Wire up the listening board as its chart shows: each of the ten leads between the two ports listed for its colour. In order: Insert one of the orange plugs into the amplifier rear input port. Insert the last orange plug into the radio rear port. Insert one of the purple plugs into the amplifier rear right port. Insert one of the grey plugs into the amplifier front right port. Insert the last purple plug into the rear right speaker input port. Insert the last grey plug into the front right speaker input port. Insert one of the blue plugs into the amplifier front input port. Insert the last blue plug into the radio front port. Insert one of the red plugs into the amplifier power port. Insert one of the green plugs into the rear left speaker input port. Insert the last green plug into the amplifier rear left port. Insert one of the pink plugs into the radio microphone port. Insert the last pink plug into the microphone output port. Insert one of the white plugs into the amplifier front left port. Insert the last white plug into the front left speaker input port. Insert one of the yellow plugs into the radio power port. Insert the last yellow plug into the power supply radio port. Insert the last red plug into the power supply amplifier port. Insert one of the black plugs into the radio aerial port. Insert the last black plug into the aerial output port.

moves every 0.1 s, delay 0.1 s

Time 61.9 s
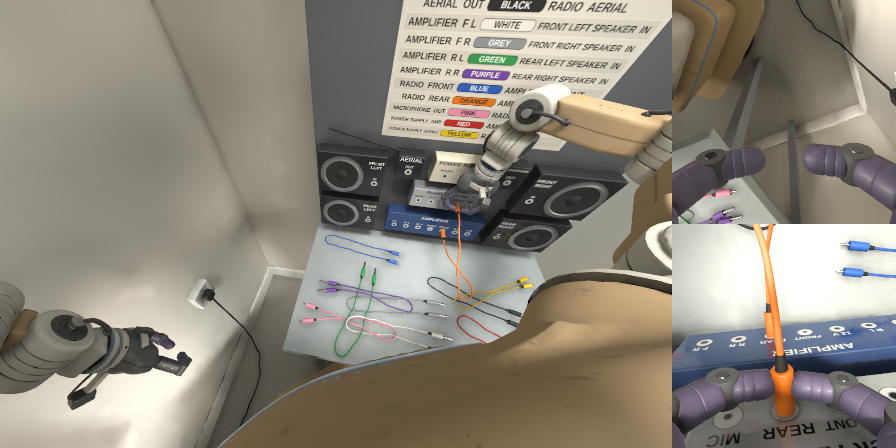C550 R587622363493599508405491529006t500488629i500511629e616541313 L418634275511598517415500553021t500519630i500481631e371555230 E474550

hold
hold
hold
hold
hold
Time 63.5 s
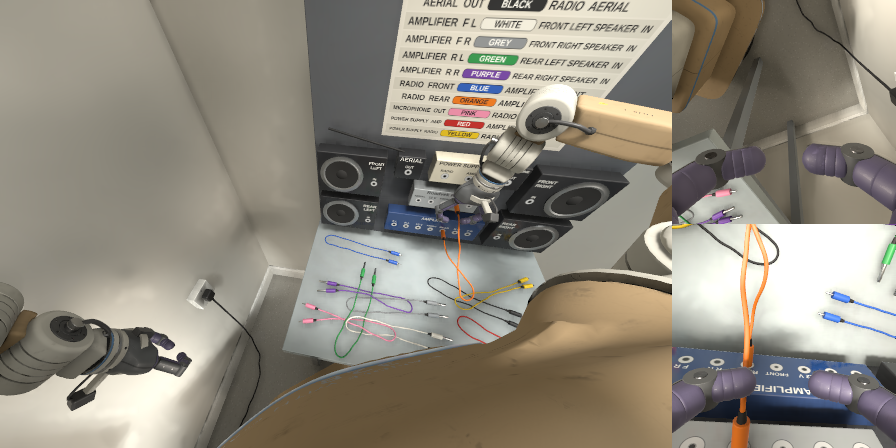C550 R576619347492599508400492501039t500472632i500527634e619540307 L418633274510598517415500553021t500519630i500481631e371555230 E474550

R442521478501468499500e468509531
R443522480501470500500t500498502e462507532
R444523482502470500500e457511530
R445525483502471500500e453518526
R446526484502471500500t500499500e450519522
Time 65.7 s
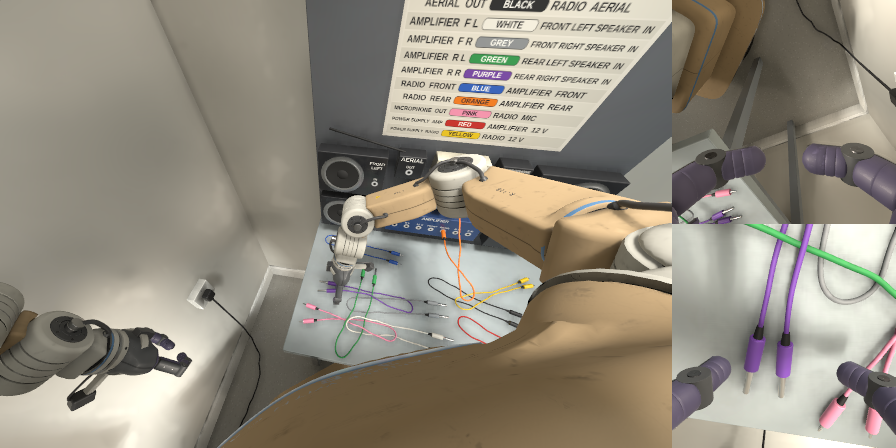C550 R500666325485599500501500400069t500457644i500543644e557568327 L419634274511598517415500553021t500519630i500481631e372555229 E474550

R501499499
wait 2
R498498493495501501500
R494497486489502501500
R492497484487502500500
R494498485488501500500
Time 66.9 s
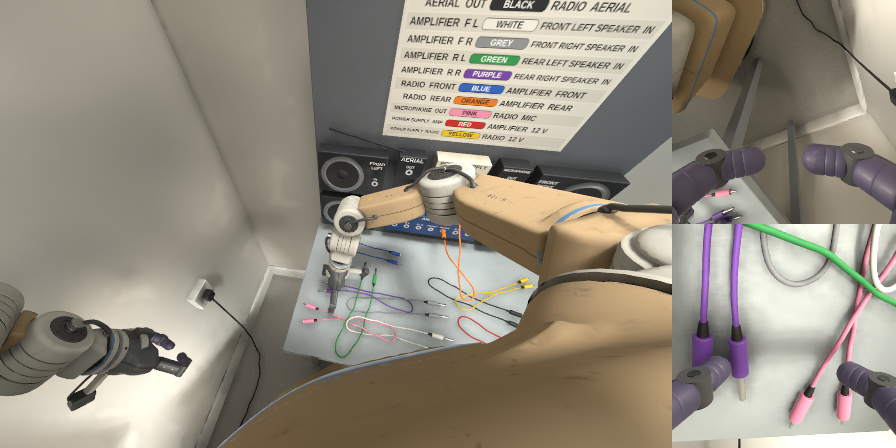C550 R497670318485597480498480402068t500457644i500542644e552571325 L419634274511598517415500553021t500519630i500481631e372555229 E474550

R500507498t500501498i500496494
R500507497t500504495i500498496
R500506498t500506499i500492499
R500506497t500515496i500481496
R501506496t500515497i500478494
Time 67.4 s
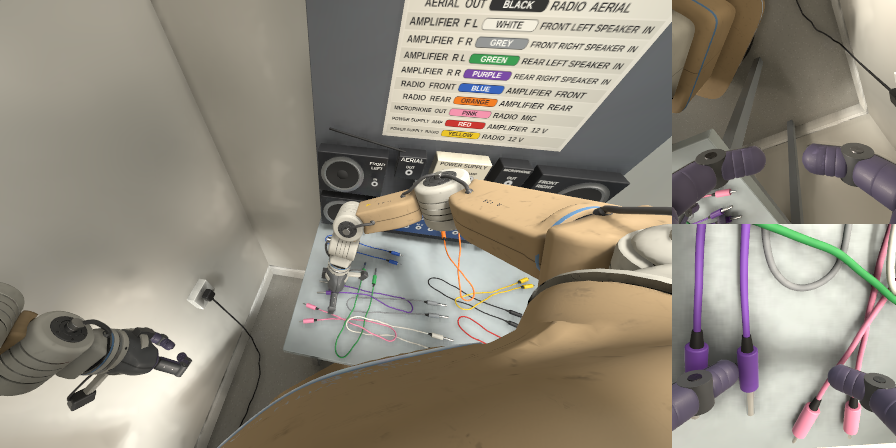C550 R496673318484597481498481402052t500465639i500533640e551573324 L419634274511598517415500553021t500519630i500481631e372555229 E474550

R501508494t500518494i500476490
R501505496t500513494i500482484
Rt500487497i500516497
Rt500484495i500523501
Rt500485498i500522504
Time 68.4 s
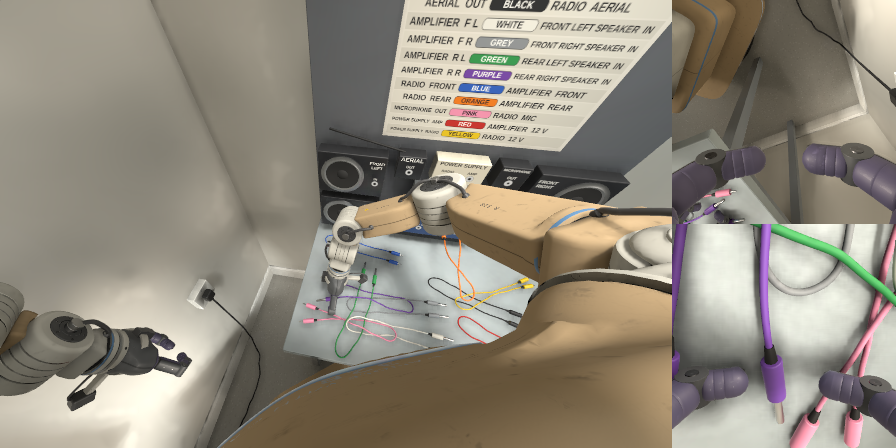C550 R496676317484597481498480402040t500471630i500528630e550575323 L419634274511598517415500553021t500519630i500481631e372555229 E474550

Rt500501500
R501499499502500500500t500502500i500498500
R501500498504500500500t500506498i500491497
R503500498507500500500t500510497i500485494
R506499499509500500500t500514494i500478489
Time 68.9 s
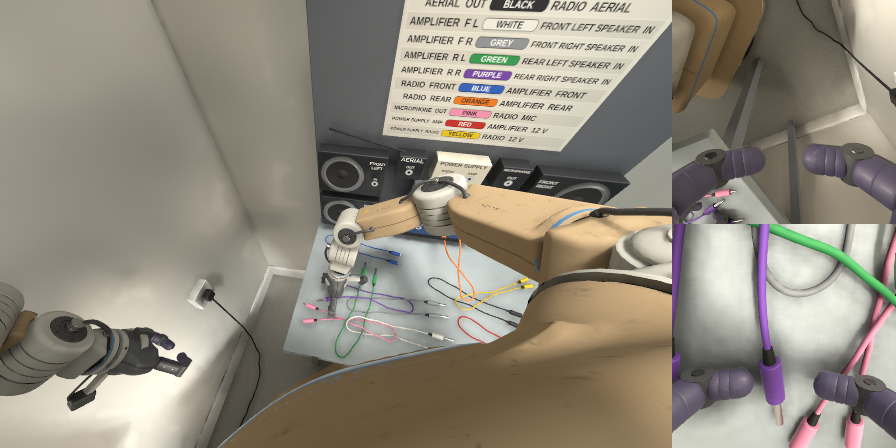C550 R496676316485598485498484401030t500476629i500523629e550575323 L419634274511598517415500553021t500519630i500481631e372555229 E474550

R507499501509500500500t500501502i500499503
R504500504510500500500t500497504
R501501505508500500500t500493503i500507506
Rt500500501i500504502
hold
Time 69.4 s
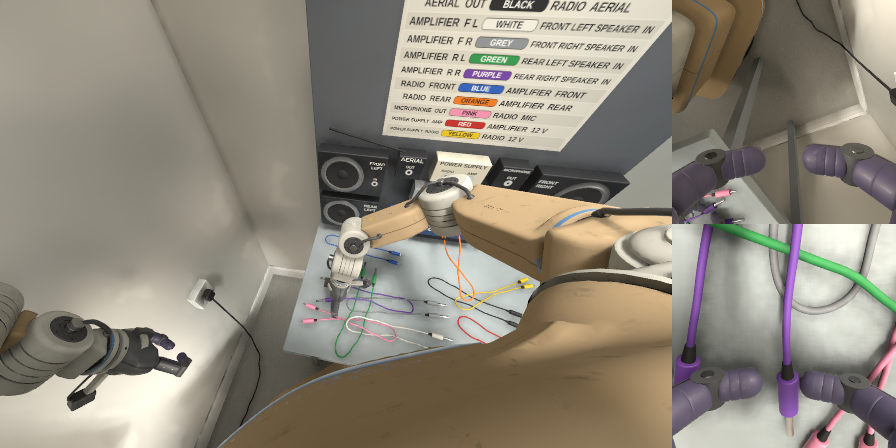C550 R498677318485599500498500400022t500479630i500517630e553575323 L419634274511598517415500553021t500519630i500481631e372555229 E474550

hold
R500499498
R498500497501500500500t500502500i500499500
R499502498t500504499i500496499
R500503499t500501500i500500501
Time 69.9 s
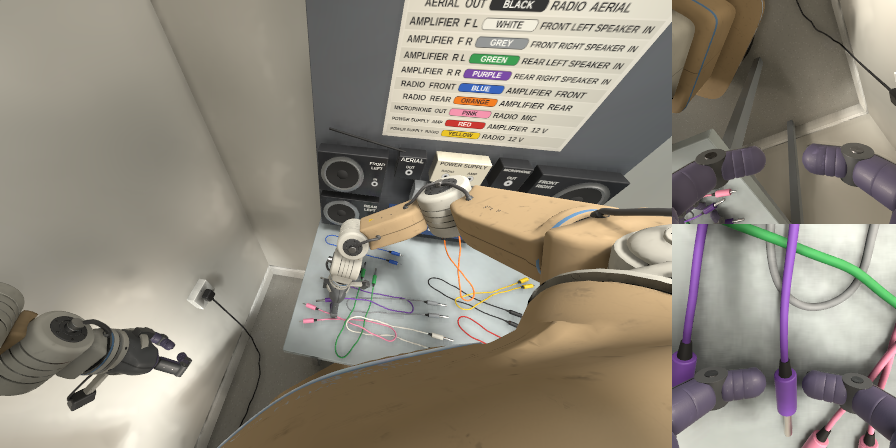C550 R497677318485599501498501400020t500482630i500518630e553576322 L419634274511598517415500553021t500519630i500481631e372555229 E474550

Rt500502499i500497499
Rt500503499i500495498
Rt500508497i500488495
Rt500512494i500482490
R502500498t500513493i500481488
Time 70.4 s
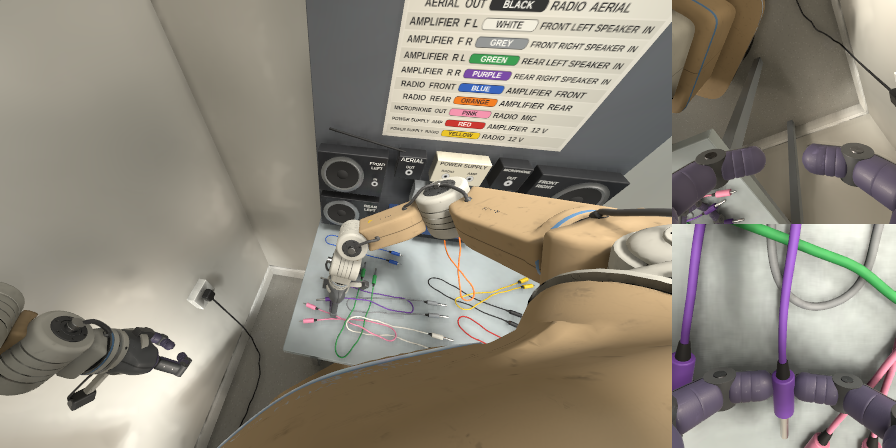C550 R497678318485599501498501400007t500487627i500511627e552576322 L419634274511598517415500553021t500519630i500481631e372555229 E474550

Rt500514493i500481488
R502497499
R501492499i500480488
R500484499t500512494i500481490
R501474500t500508496i500486493
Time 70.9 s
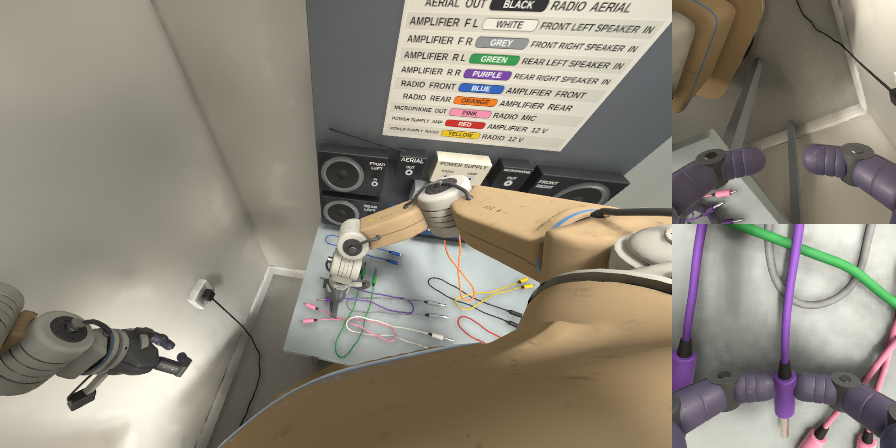C550 R497676318485599501498501400006t500489628i500512628e553576323 L419634274511598517415500553021t500519630i500481631e372555229 E474550

R501476500t500505498i500491496
R501487499t500506497i500489494
hold
Rt500506497i500491495
hold
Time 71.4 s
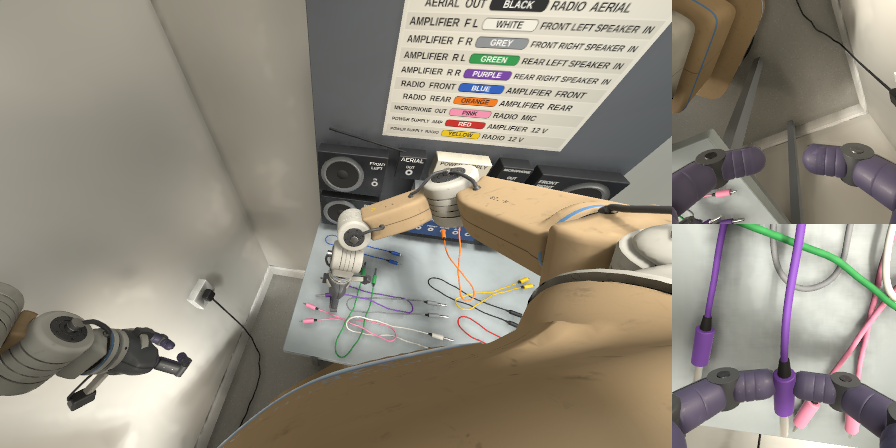C550 R497669318485599501498501400007t500488629i500512629e555572325 L419634274511598517415500553021t500519630i500481631e372555229 E474550

R502495500499501500500
R507484500498506500500
R515472501497512501500
R526461502495517501500t500507496i500489494
R537455503494520501500t500509494i500487492
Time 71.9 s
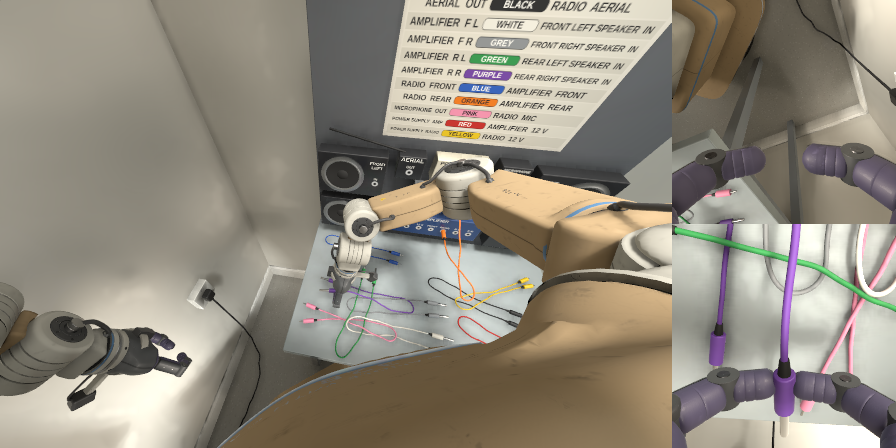C550 R502660318484599499486497401007t500488629i500512629e560569327 L419634274511598517415500553021t500519630i500481631e372555229 E474550

R544454504494522502500t500510493i500484490
R547457504494521503500t500511492i500482488
R550459504494520503500t500513492i500480487
R552463504494520503500t500513491i500479486e561470483
R554466504494521504500e562468473
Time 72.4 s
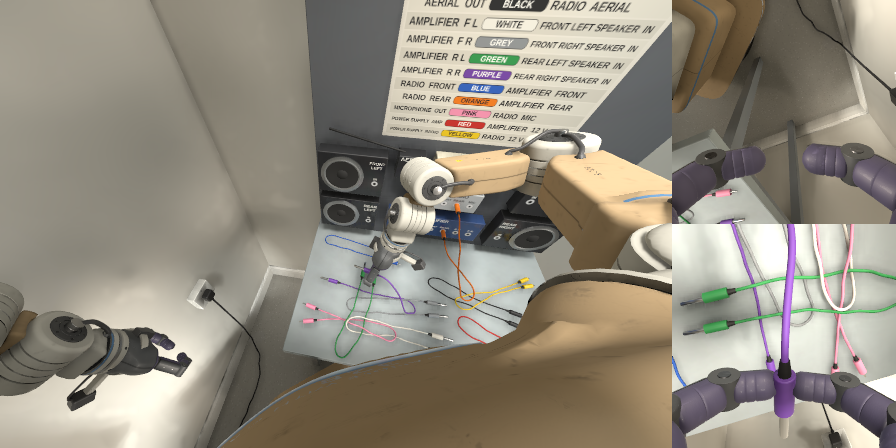C550 R526637321478597497449486415006t500489628i500511628e589556327 L419633274511598517415500553021t500519630i500481631e372555229 E474550

R555470504494522504500t500514491i500478486e562472462
R558473505495522504500
R559477506496522505500
R559481507496523506500
R560486507497523506500
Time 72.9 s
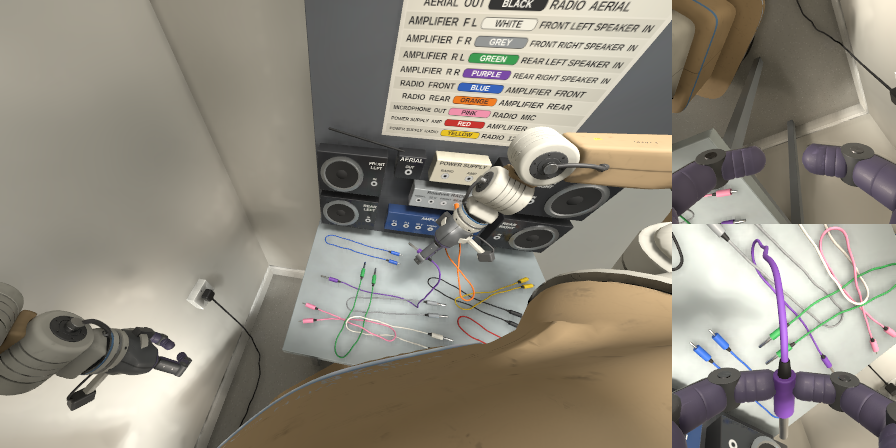C550 R561621325467594501419472449006t500489628i500511628e627537296 L418633274511598517415500553021t500519630i500481631e371555229 E474550

R560492508497523506500t500512493i500481488
R561498510498524506500t500509495i500486492
R560506511499525507500t500506497i500490495e509494464
R557515513500525507500
R551526516501525507500t500508496i500488494
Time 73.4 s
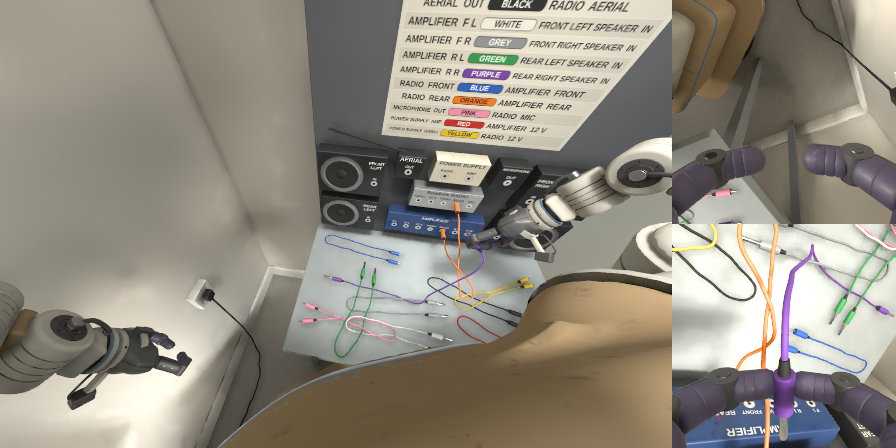C550 R590622331459590513409460487007t500488629i500512629e634531276 L418633275511598517415500553021t500519630i500481631e371555230 E474550

R540536519501524506500t500510495i500485492
R522544523501520504500t500511493i500483489
R505548525501515503500t500513492i500481488
R488542524502508501500t500514491i500479486
R477532520t500515490i500478485
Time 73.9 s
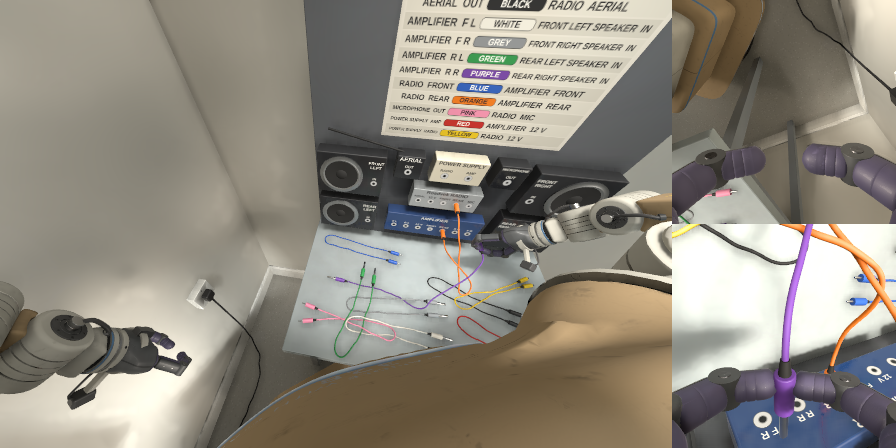C550 R604644343457586529415451518006t500489629i500512629e632538284 L418633275510598517415500553021t500519630i500481631e371555230 E474550

R475522514
R480512508
R489505503
Rt500512492i500480487
Rt500509495i500485492
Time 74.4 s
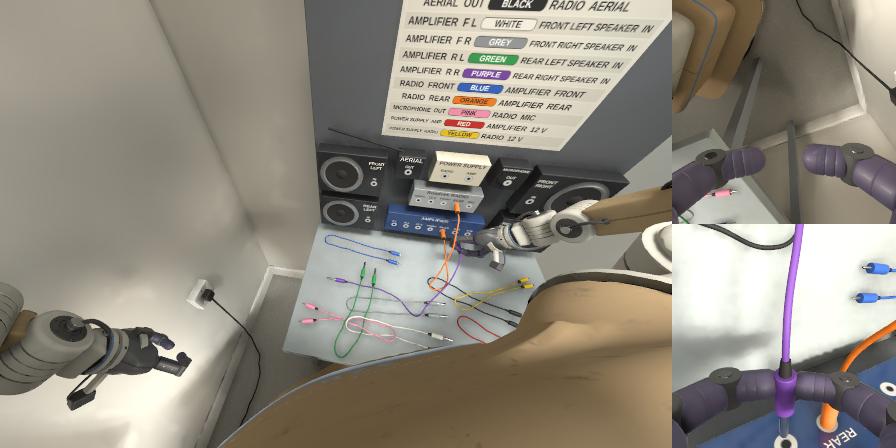C550 R596653349458586530414452519006t500489629i500512629e625544298 L418633274510598517415500553021t500519630i500481631e371555229 E474550

Rt500506497i500489495
hold
Ri500489494
R498498498t500507496
R497498498
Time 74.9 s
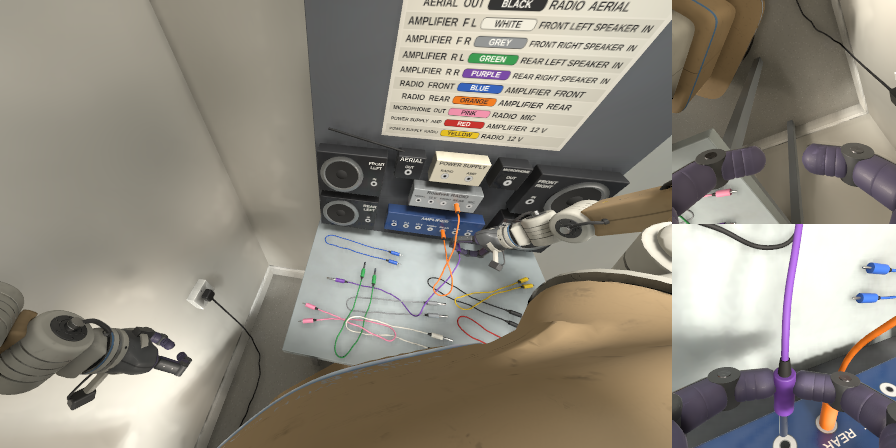C550 R595654349458586530414452519007t500488630i500512630e625544298 L418633274511598517415500553021t500519630i500481631e371555229 E474550

hold
hold
hold
R502498504499499500500
R503497509
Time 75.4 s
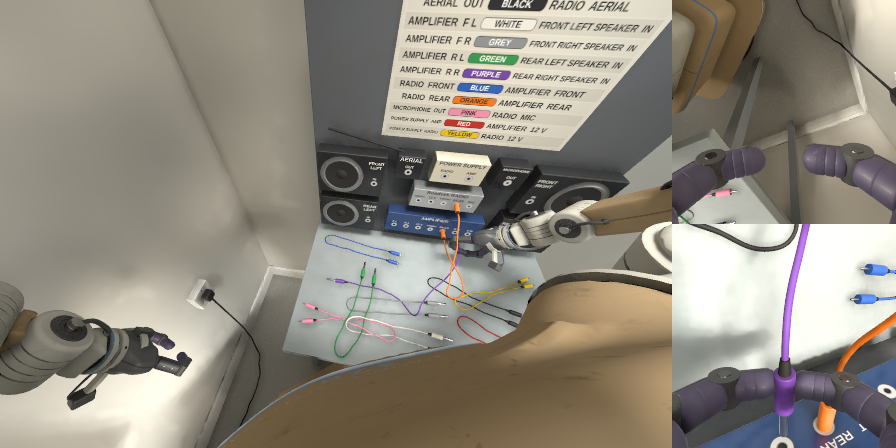C550 R595654349458586530414452519007t500488630i500512630e625544298 L418633274511598517415500553021t500519630i500481631e371555229 E474550

R502497510499500500500
R502498509
R502498510
R502498511
R502499510
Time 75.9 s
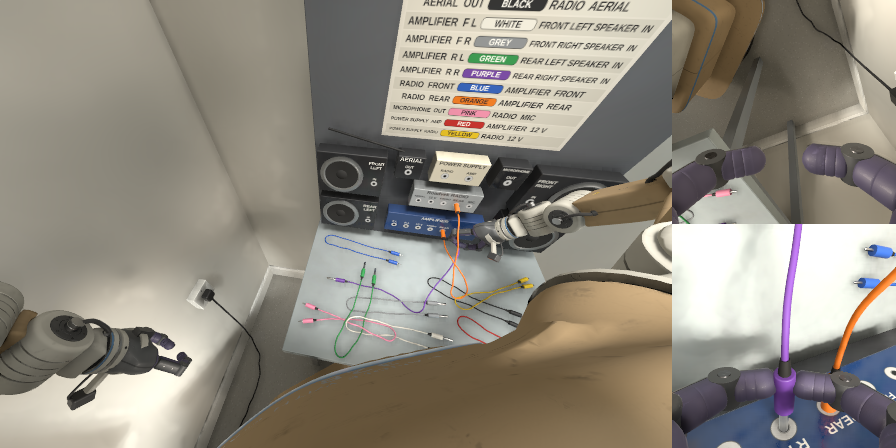C550 R597653356458586529414452519007t500488630i500512630e623545302 L418633274511598517415500553021t500519630i500481631e371555229 E474550

R501498510t500508495i500488493e496505504
R501498510t500509494i500485491e497505502
R502497509t500511493i500483490
R502496510t500512492i500481488
R503497512t500513491i500479486
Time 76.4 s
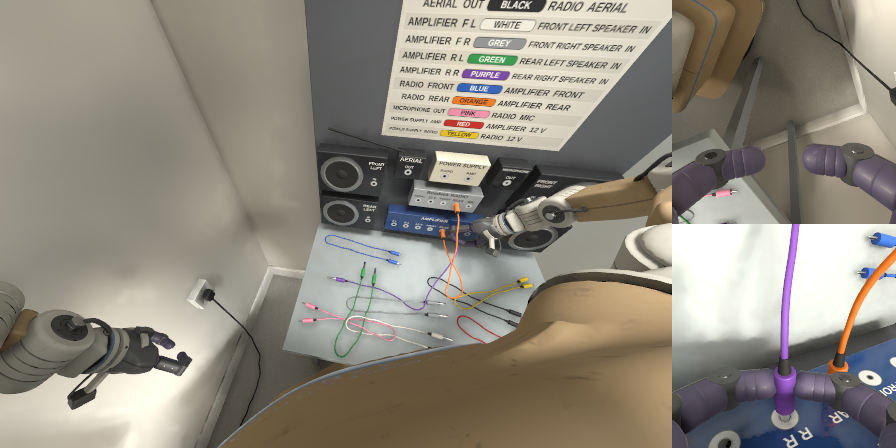C550 R597654359458586528414452519006t500488629i500512629e621547304 L418634275511598517415500553021t500519630i500481631e371555230 E474550

Rt500515490i500478485
R502497508
hold
hold
hold
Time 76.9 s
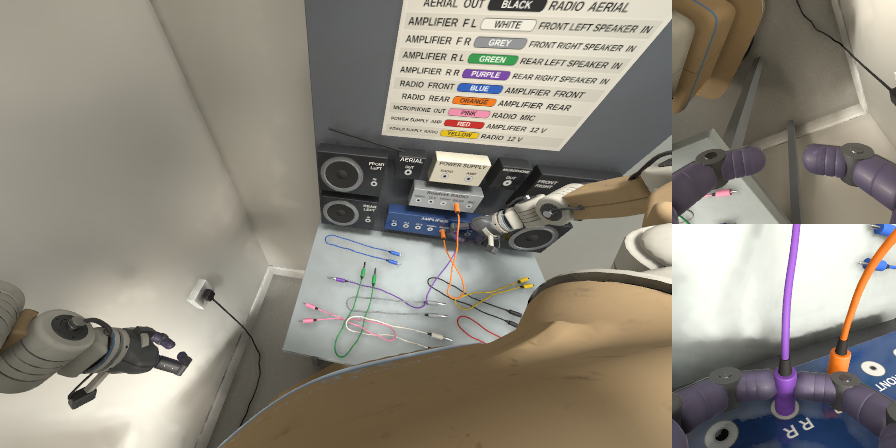C550 R598654361458586528414452519006t500489629i500512629e620547305 L418634275511598517415500553021t500519630i500481631e371555230 E474550

R500497501t500513492i500480487
R500498499t500506496i500490495
Rt500499500i500499500
R500497498t500497500i500502500
R501492489t500497500i500502500
R504487479t500500499i500500499
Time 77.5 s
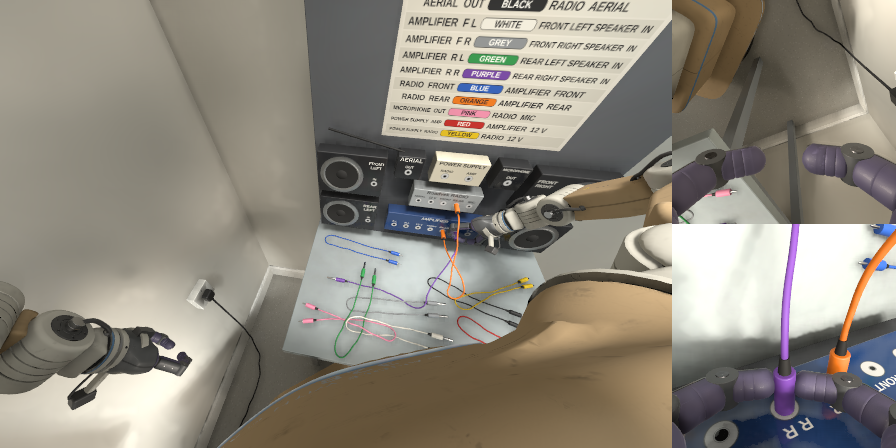C550 R597653361458586529414452519010t500487630i500513630e621547304 L418634274510598517415500553021t500519630i500481631e371555229 E474550

R510478472500503498500t500497500i500504500
R516471468499507497500t500494500i500506500
R511468461497510495500t500494501i500506501
R501467454496513493500
R486472450495516492500
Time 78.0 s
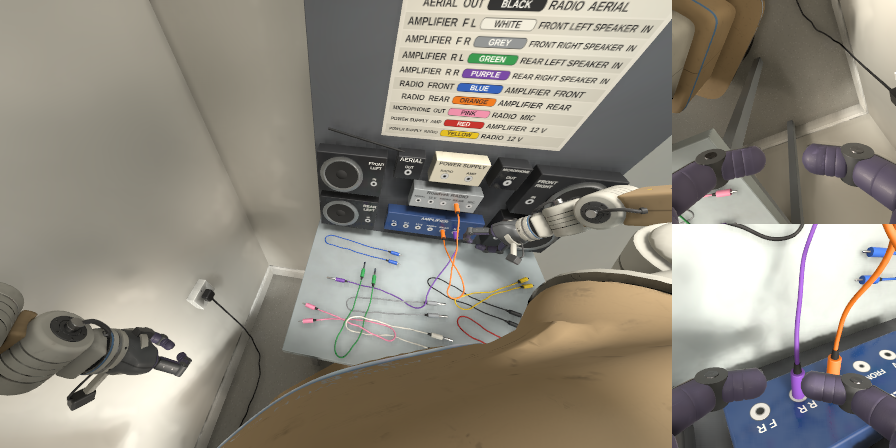C550 R603642346466589531414457528021t500481629i500519630e631537286 L418633274510598517415500553021t500519630i500481631e371555229 E474550

R474481450494518491500
R465493453493519491500
R460504456492519492500
R459515460492519493500
R461524465492519493500
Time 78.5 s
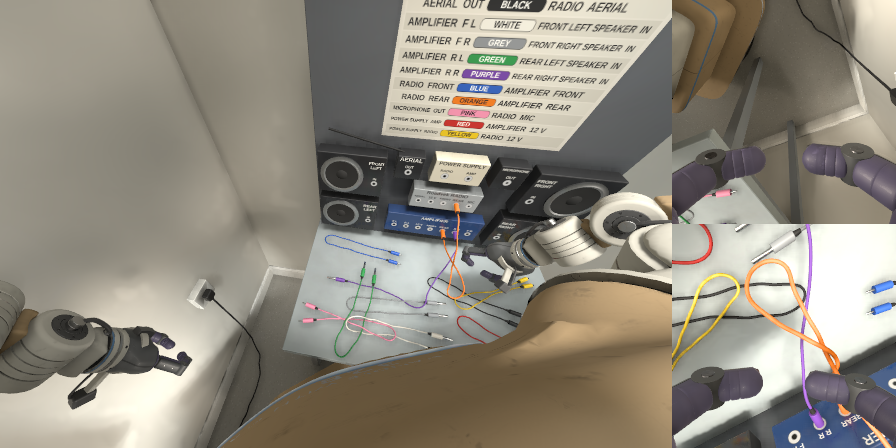C550 R589635320491596528424475560024t500479630i500520630e633532279 L418634275511598517415500553021t500519630i500481631e371555230 E474550

R464533472491518493500
R468540478491518494500
R476543484492517495500
R485543489493514496500e455534528
R493535493495510497500
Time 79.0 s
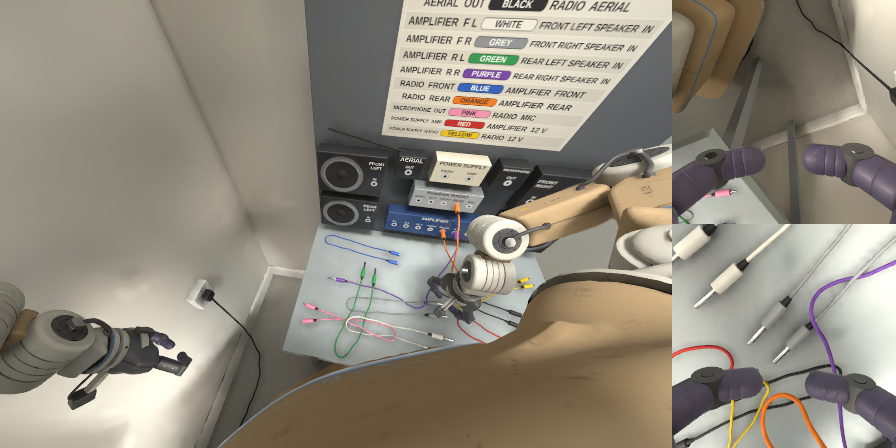C550 R572654306509599513447494584024t500479630i500520630e610556313 L418634274511598517415500553021t500519630i500481631e372555229 E474550

R497523497497506498500
R499512498498503500500
hold
hold
hold
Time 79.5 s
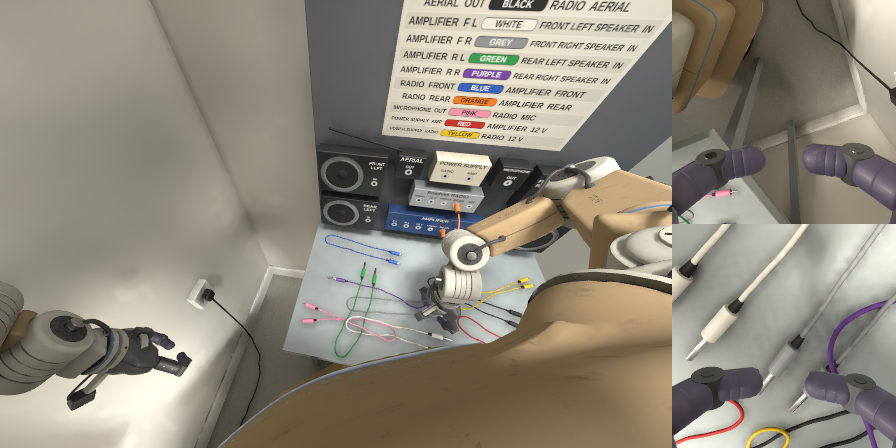C550 R570666304513599506456500590024t500479630i500520630e602563317 L418633274511598517415500553021t500519630i500481631e371555229 E474550

hold
hold
R501499499
hold
R501499499
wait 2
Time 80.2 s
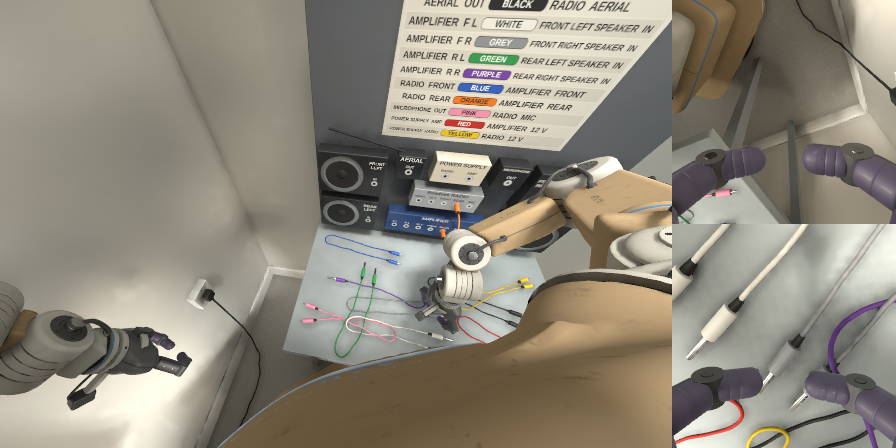C550 R570666304513599506456500590024t500479630i500520630e603563317 L418633274511598517415500553021t500519630i500481631e371555229 E474550

R502511503500502499500
R504523506500504499500
R503523504
R501518500
R500509499501500500500
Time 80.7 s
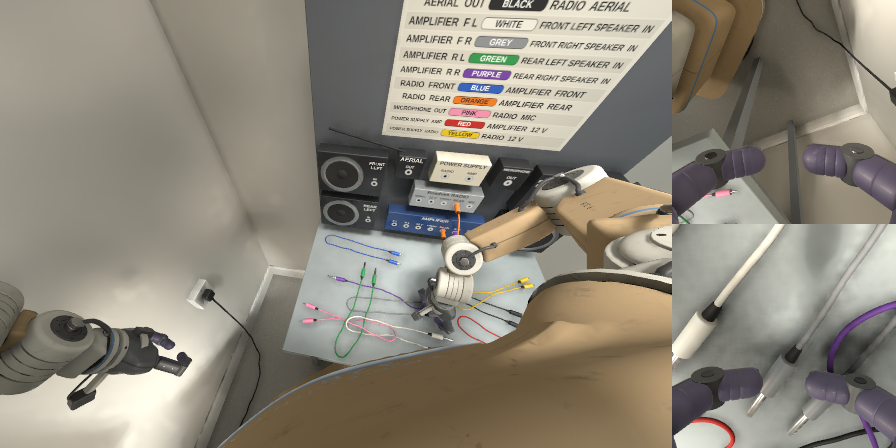C550 R572675306514599505459501591024t500479630i500520630e601566316 L418633274511598517415500553021t500519630i500481631e371555229 E474550

hold
R500499499
Ri500501501
hold
hold
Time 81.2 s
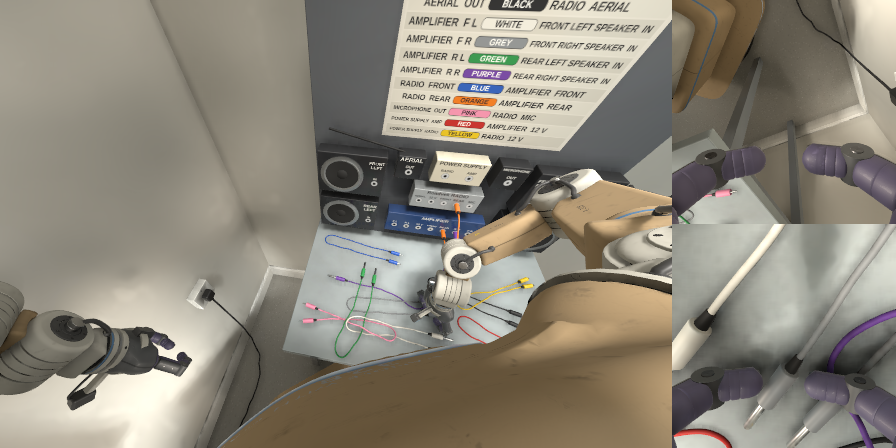C550 R572677306514599506459500591024t500479630i500520630e600568316 L418633274511598517415500553021t500519630i500481631e371555230 E474550

Ri500501501
R500500499t500501499i500499500
R500503498500500501500t500504498i500495498
R500505498t500505500i500495500
hold
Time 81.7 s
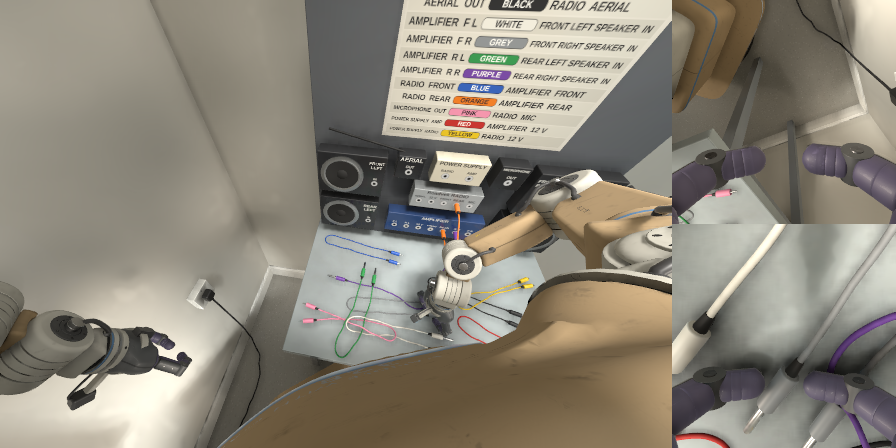C550 R572678306513599506459500591020t500482629i500518629e600568316 L418633274511598517415500553021t500519630i500481631e372555230 E474550

hold
Rt500502501i500496501
Rt500502501
Rt500503501i500496501
Ri500501501
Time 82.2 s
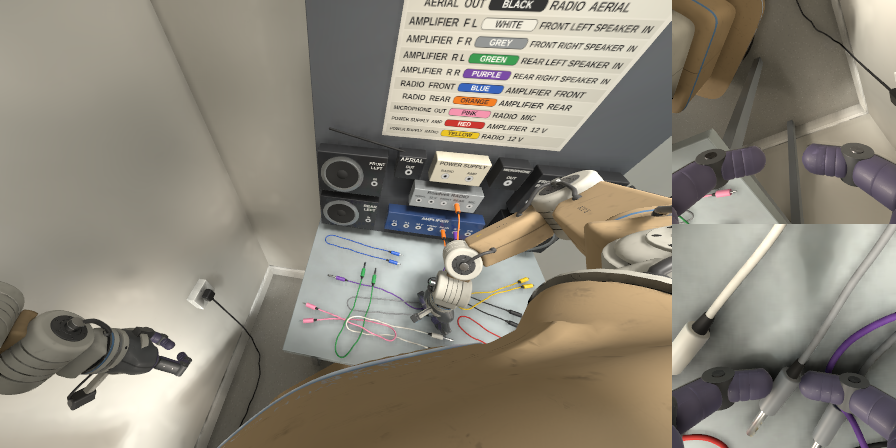C550 R572678306513599507459499591014t500485629i500517630e601568316 L418634274511598517415500553021t500519630i500481631e372555230 E474550

Rt500499500i500498500
Rt500505497i500488495
Rt500511493i500479488
Rt500513492i500477486
R500501498t500513493
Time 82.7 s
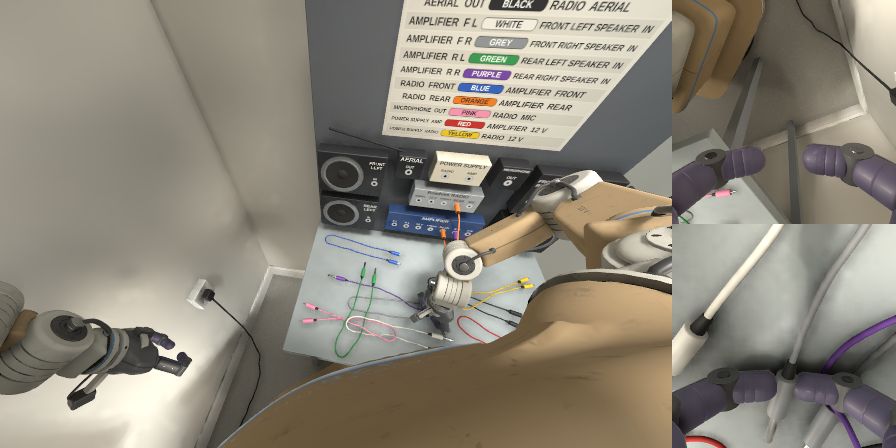C550 R572678306513599507459499591007t500489627i500512627e601568316 L418633274511598517415500553021t500519630i500481631e372555230 E474550

R500499498i500480488
R500494498
R500487499t500513492i500479488
R500477499t500513492e505487504
R500475499t500510495i500484492e504486505
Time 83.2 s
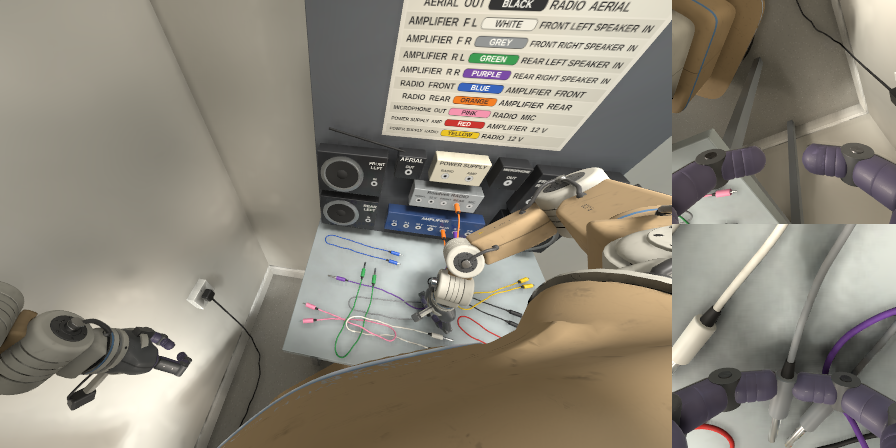C550 R571674306513599506459500591006t500489628i500512628e601567316 L418633274511598517415500553021t500519630i500481631e371555229 E474550

R500485499t500509495i500486493
Rt500511494i500483491
Rt500508495i500487493
Rt500506497i500490496
hold
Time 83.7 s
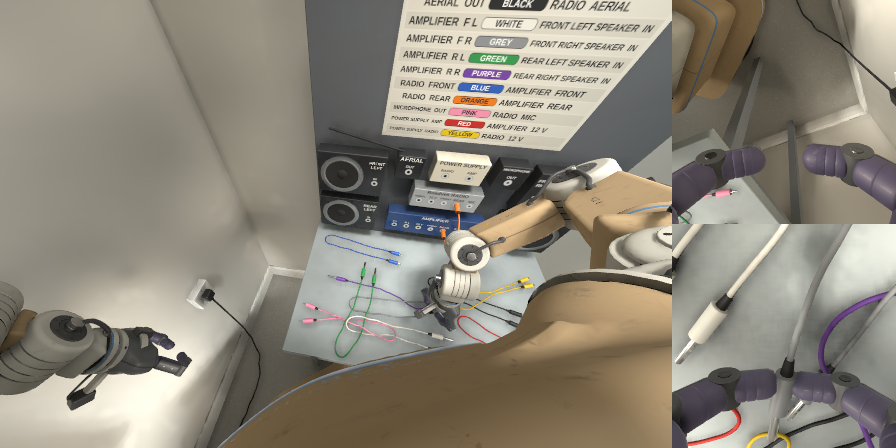C550 R572669306513599506459500591007t500488629i500512629e603563317 L418633274511598517415500553021t500519630i500481631e371555230 E474550

Ri500490495
R500498500
R502491499501499500500
R506479499502497501500
R513467501503492501500
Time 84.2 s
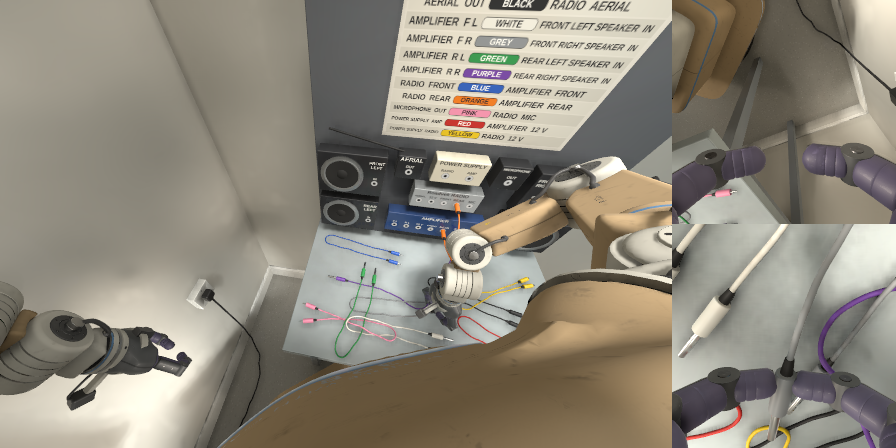C550 R572666306513599507458499591007t500488630i500512630e603562316 L418633274511598517415500553021t500519630i500481631e371555229 E474550

R523456503506488502500t500508495i500488493
R532454507508484503500t500509494i500486492
R538459512509481504500t500511493i500484490
R542467518509479506500t500512492i500482489
R545474524511476508500t500514491i500480487
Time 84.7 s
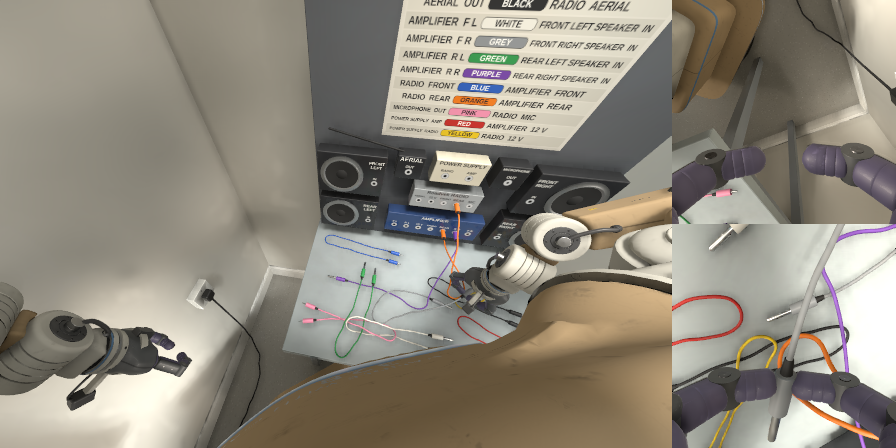C550 R587645311503598521436486575006t500488629i500512629e626542297 L418633274511598517415500553021t500519630i500481631e371555229 E474550

R544484530512473510500t500515490i500478485e514470443
R544493537512471512500t500516490i500477485e506489468
R538503540511470514500t500515490
R528514542510469515500
R514520542508472514500
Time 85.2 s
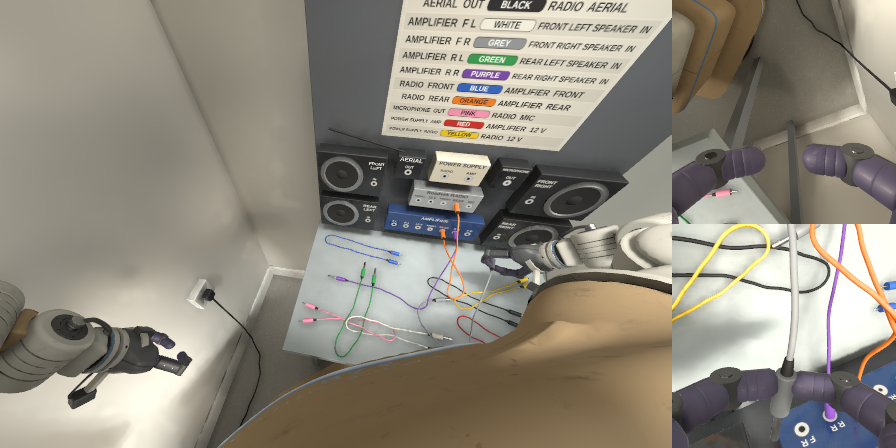C550 R608642330468589532414458529005t500489629i500511629e634530275 L418634275511598517415500553021t500519630i500481631e371555230 E474550

R499522539505479511500
R488520530503486507500
R485514519e482524527
R489507509501499501500e492512509
hold
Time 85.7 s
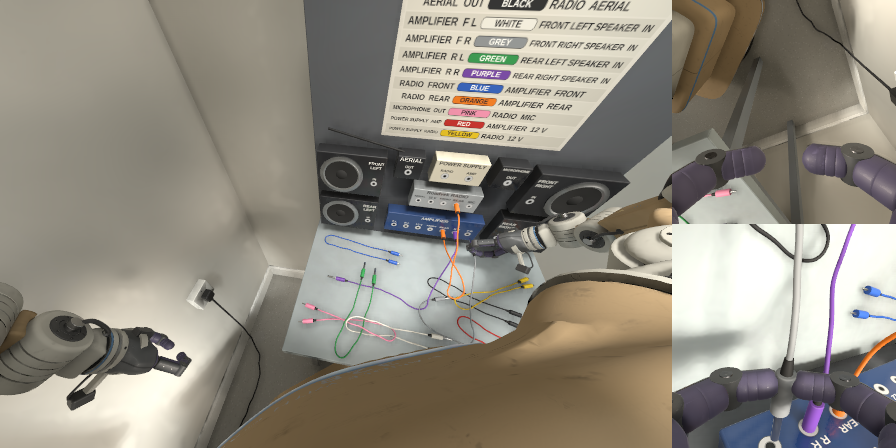C550 R605653347446580525417444500005t500489629i500511629e624548299 L418633274511598517415500553021t500519630i500481631e371555229 E474550

R499499500t500512492i500481488
Rt500508495i500486492
Rt500507496i500489494
R499498499500501499500
R500498503499502500500
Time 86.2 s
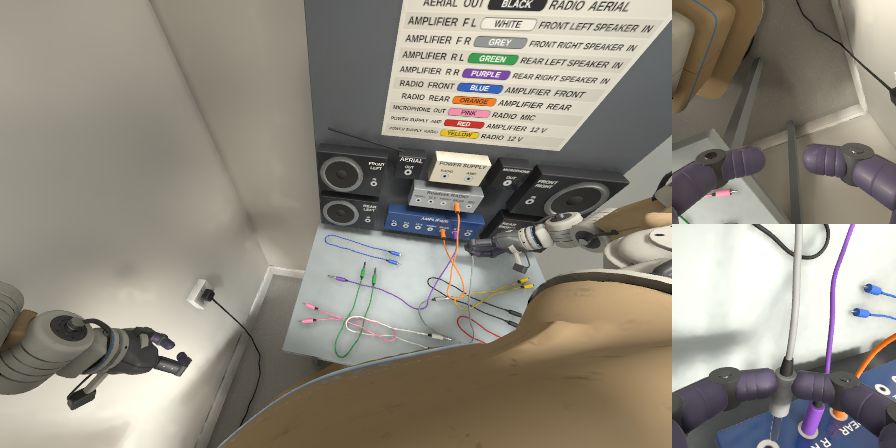C550 R605653347446580525417444501006t500488630i500512630e623548300 L418633274511598517415500553021t500519630i500481631e371555229 E474550

R501499508497503501500
R501499510
R501498510
R502498510
R502499511
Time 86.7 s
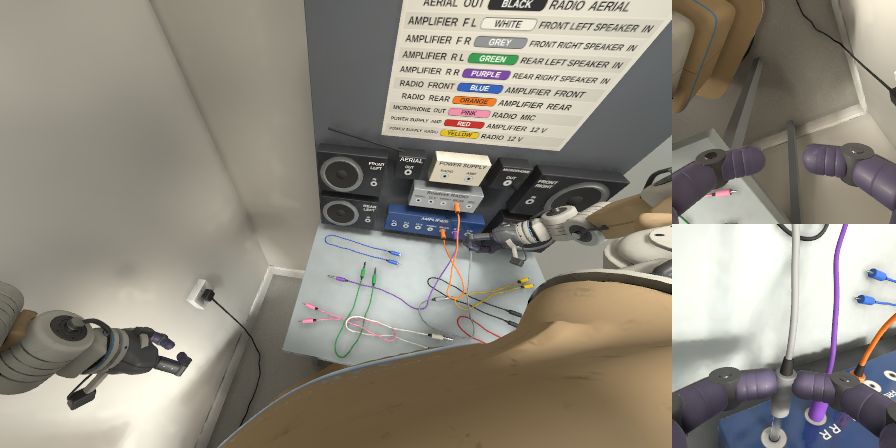C550 R606653352446581524418444505006t500488630i500512630e622550302 L418633274511598517415500553021t500519630i500481631e371555229 E474550

R501499510
R502497511t500509495i500486493
R501498510t500510494i500484491
R501498511t500512492i500481488
R501497512t500513491i500479486
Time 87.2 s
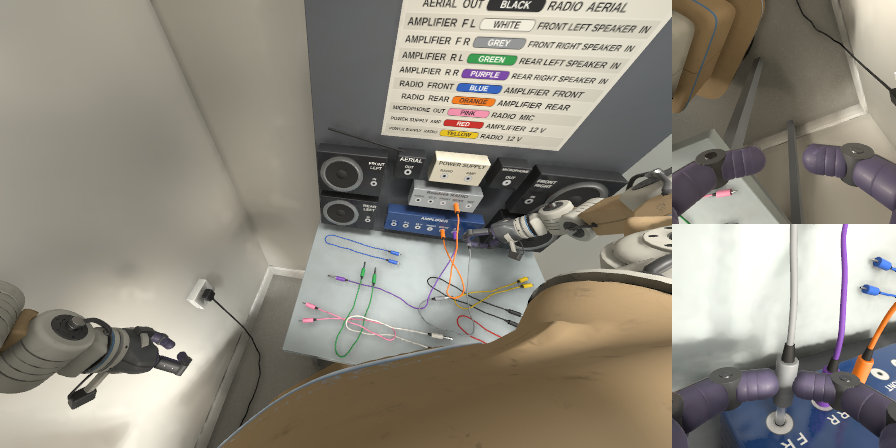C550 R607653357446581524418444505006t500489629i500512630e619554305 L418633275511598517415500553021t500519630i500481631e371555230 E474550

R502497512t500514490i500477484
R501498509t500515489
Rt500515490
hold
hold
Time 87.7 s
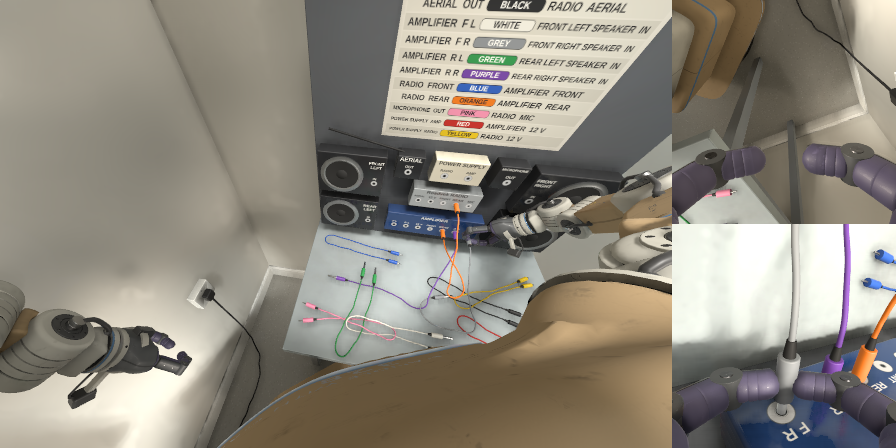C550 R607653359446581524418444505006t500489629i500512629e618556306 L418634275511598517415500553021t500519630i500481631e371555231 E474550

R500498503t500511493i500481489
R499498498t500504498i500493497
R496499486t500499500i500501500
R493501476t500497500i500503500
R494501478
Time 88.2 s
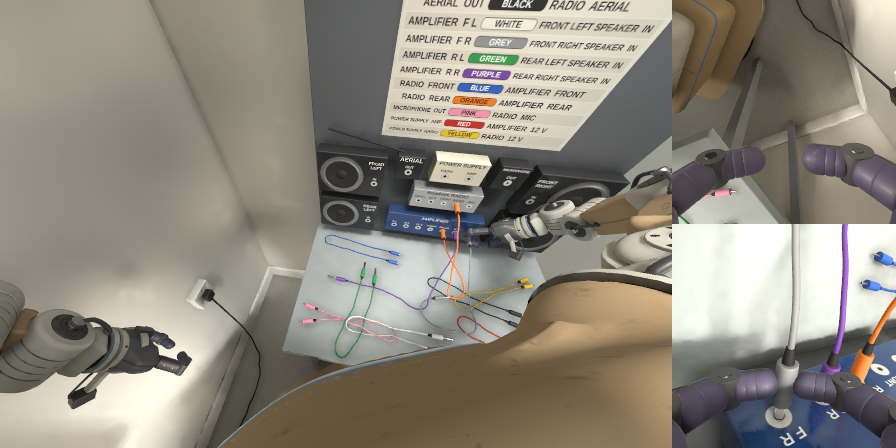C550 R606653355447581525417444505009t500488630i500513630e620553303 L418633274510598517415500553021t500519630i500481631e371555229 E474550

R497498491
Rt500498500
hold
Ri500500501
Rt500505501i500496501
